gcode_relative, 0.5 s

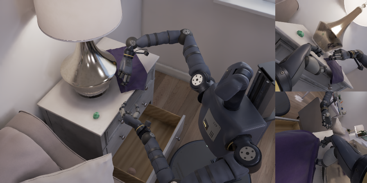R 434 -489 775, 41 -3 -91, 19 98 5, 52, tips 15 14 124, 23 80 125, 6 80 125, -10 40 66, -21 39 59. L 440 -293 774, -33 -94 1, -94 32 -11, 43, tips 15 -18 124, 24 -76 125, 7 -76 125, -10 -40 66, -21 -39 60. Camera 692 661 2007, -19 -63 -75, -96 28 1

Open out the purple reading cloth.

T1 G91 G1 X-8.4 Y10.2 Z-0.7 A0.3 B9.4 C-4.5 S52.0
T2 G91 G1 X0.0 Y-0.1 Z0.0 A0.0 B0.0 C0.0 S43.2
